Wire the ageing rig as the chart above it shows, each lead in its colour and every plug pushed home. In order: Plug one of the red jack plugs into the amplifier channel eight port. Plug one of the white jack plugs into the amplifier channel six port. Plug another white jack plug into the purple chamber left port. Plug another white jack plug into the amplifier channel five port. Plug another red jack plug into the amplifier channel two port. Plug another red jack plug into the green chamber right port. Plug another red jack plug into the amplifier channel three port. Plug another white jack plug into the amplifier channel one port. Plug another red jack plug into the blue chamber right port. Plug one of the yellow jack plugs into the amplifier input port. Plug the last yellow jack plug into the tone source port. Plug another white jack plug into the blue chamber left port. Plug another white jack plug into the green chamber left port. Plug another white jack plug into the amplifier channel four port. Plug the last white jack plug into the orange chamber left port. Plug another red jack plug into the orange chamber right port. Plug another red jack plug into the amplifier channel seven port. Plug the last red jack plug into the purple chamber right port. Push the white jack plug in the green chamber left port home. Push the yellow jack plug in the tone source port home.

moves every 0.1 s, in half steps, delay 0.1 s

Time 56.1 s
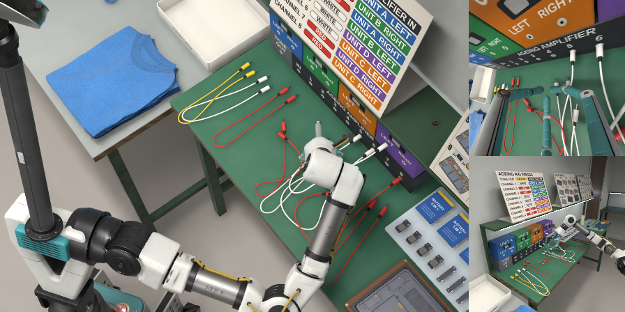C562 R520944489502576566508565425013t500486700i511506699m489507699e489941374

R475492502492458501500
R473492503492456501500
R474492504492456501500
R472490505492456503500
R470490506492458501500
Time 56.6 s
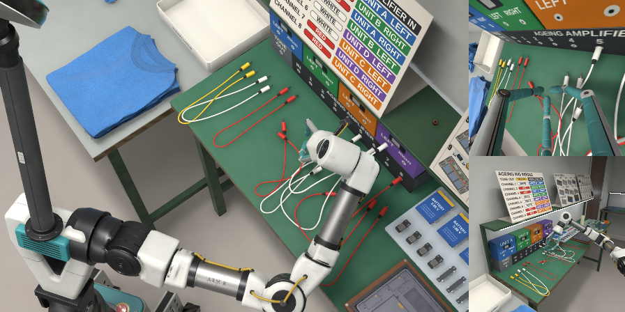C562 R514943489480580557533560427013t500486700i511506699m489507699e492931378

R468492504492458501500
R465492503494462500500
R465492503494470502500
R475494500496482501500
hold
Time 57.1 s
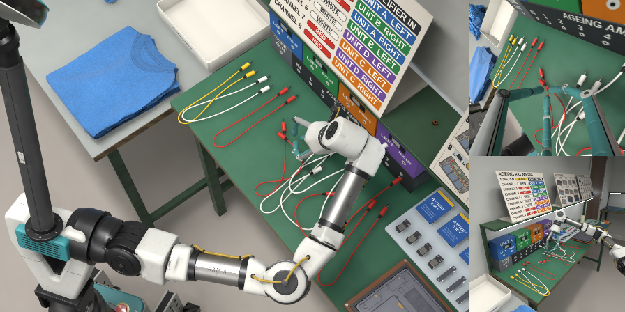C562 R506942490465582545552557436013t500486700i511506699m489507699e494919383

hold
hold
R485514511
R474532523
R465548533
R465550533502500499500
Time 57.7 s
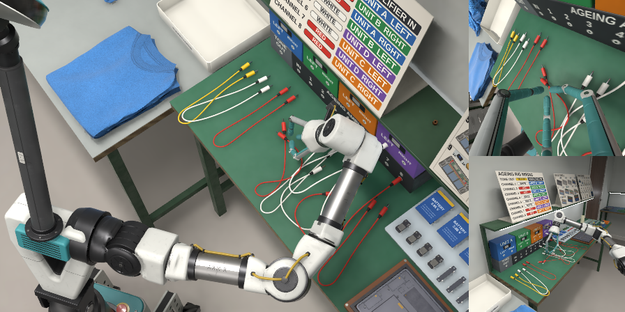C562 R503945491464582544553557437013t500486700i511506699m489507699e494918384

R469544527
R475534519
R485518511
hold
R496498499
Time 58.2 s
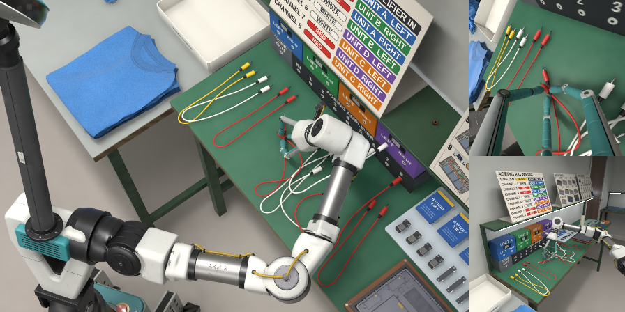C562 R498954497464582544553557437013t500486700i511506699m489507699e494919384

hold
hold
hold
hold
Rt500489500i486492495m513492495
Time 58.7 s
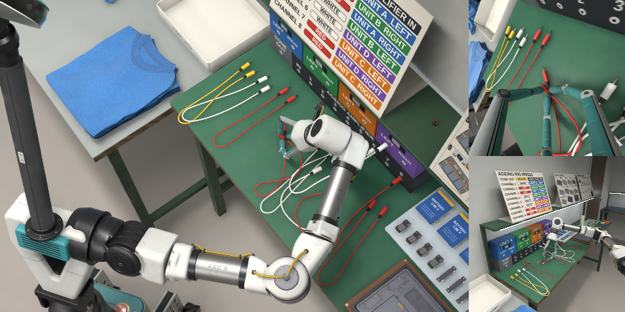C562 R498955498464582544553557437013t500486700i511506699m489507699e494919384

Ri484491493m516491493
hold
Ri480492490m518492491
Ri485496493m514495493
Ri489498496m511498496
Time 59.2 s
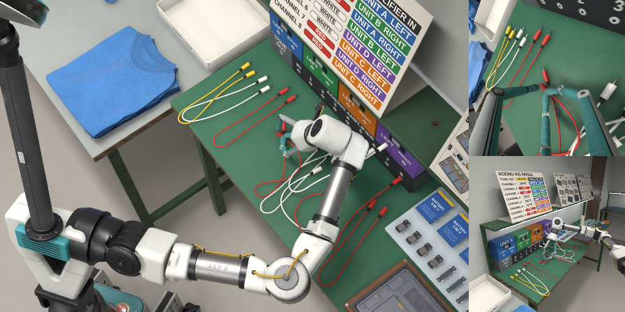C562 R498955498464582544553557437009t500476700i504498695m496499696e494919384

Ri491501497m510500497
Ri492501497m509500497
hold
Ri491500497
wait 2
Rt500506500i507509504m493508504
Rt500511500
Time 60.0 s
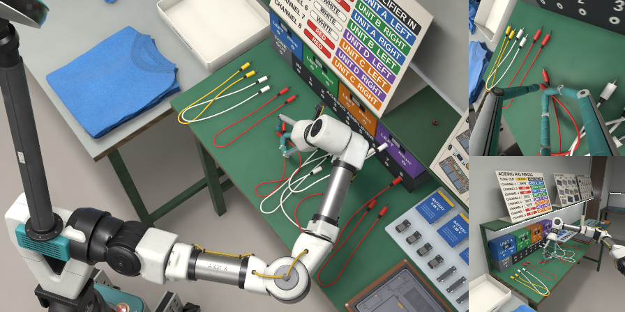C562 R498955498464582544553557437010t500475700i504498695m496499696e494919384

Rt500510497i495501499m505500499
R497498499t500501500i503502502m497502501
R501500497t500501500i501501501m499501500
R504504499i506504502m494504502
Rm497502501
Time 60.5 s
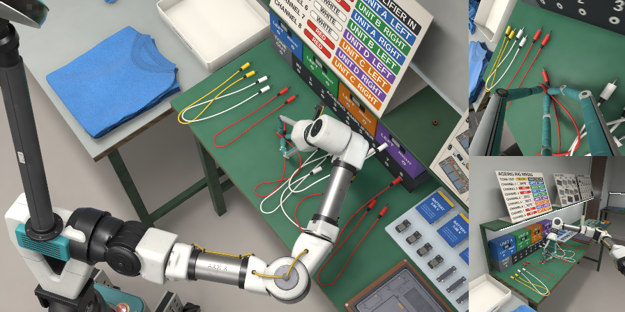C562 R498955498464582544553557438011t500484699i509505699m491505699e494919384

Ri502501500
hold
hold
hold
hold
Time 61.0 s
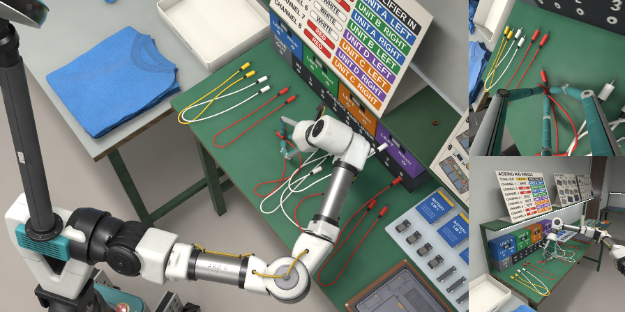C562 R498956498464582544553557437014t500486699i512507699m488507699e494919384

hold
Rt500497500i503502500m497502500
hold
hold
Ri501500500
R495498497
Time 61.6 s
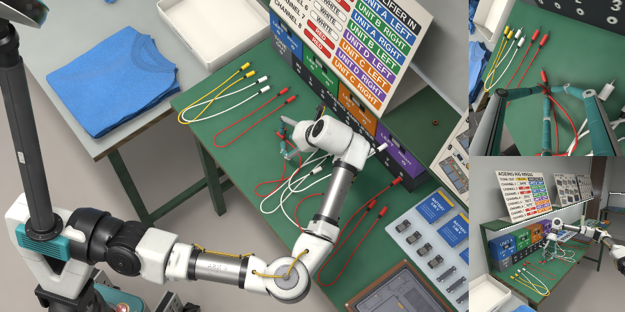C562 R498956498464582544553557437021t500483699i515509699m486508700e494919384

R494502496
R494504496
hold
hold
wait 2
Rt500492501i488494499m511494499
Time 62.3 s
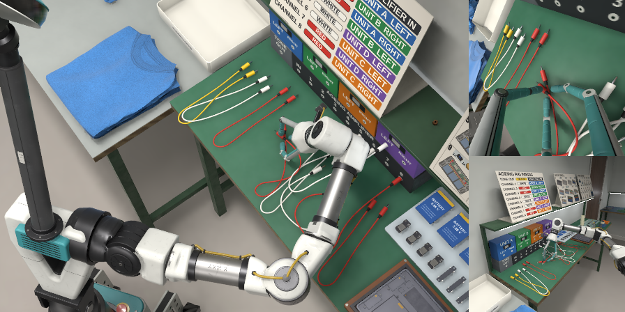C562 R498956497464582544553557438020t500483699i515508699m486508699e494920384

Ri478489491m522488490
Rt500494500m520489491
Rm515493492
Ri490496495
Rt500502499
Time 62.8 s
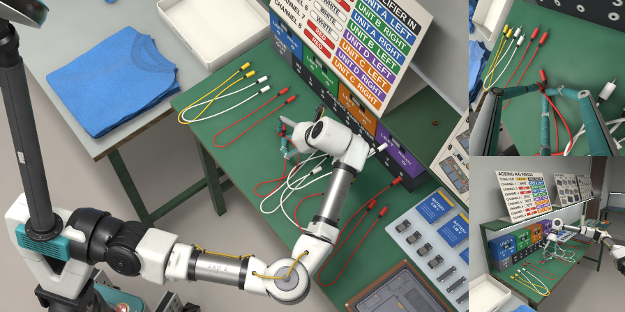C562 R498957497464582544553557437009t500475700i503499695m497498694e494920384

Rt500503499
Rt500504499
Rt500504500
Rt500505500
Rt500504501
R497498497
Ri488497495
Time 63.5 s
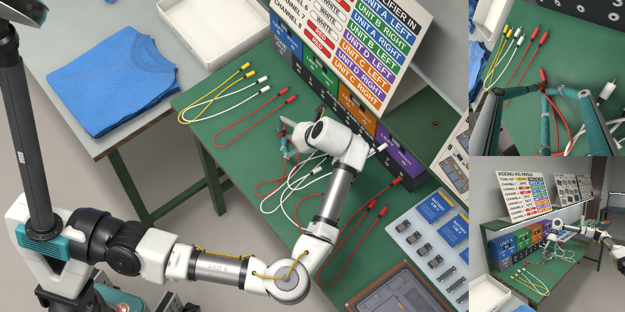C562 R498956497464582544553557438009t500476700i505499695m497498694e494920384

Rt500507497i500504502m498505503
Rt500519493i487496496m512497497
Rt500529489i475488487m524489488
Rt500528489i471483484m528484484
Rt500523492i473484485m525486486
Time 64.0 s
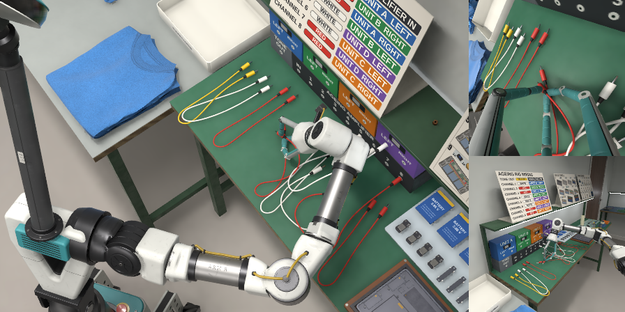C562 R498957497464582544553557438003t500484697i504503697m497501696e494920384

R496498501t500521493i475485487m524487487
Rt500519493i476485487m523488488
R496496501t500518494i477486488m521488489
R498494501t500516495i479486489m520489490
R498492501i480487490m519490491
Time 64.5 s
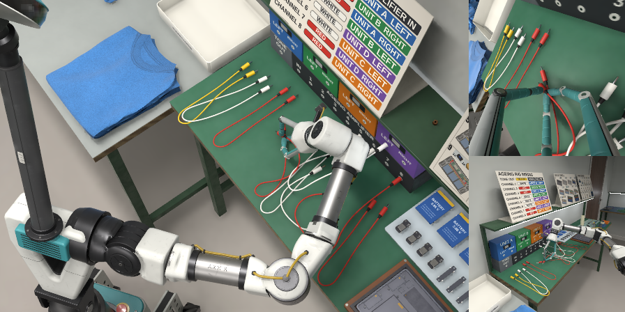C562 R498956497464582544553557438003t500485696i504504697m497501696e494920384

Rt500512497i484489492m515492493
Rt500509498i488492495m510495496
Rt500508498i489492495
Ri490493496m509496497
Rt500507499i491493496m508496497
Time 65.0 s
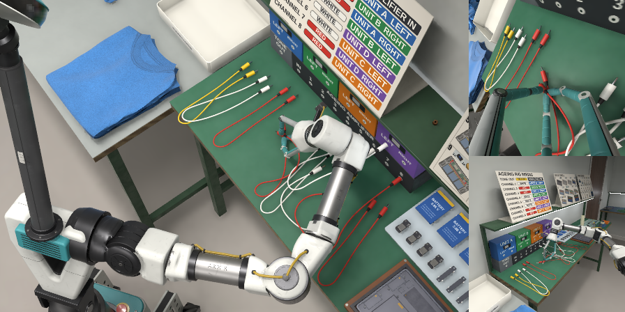C562 R498956498464582544553557438004t500484697i505504698m497501697e494919384

Rt500505500i495496498m503499499
Rt500500501i505501500m493504501
Rt500497501i512505501m487508502
Rt500496501i512505501m488507502
Rt500496501i510504502
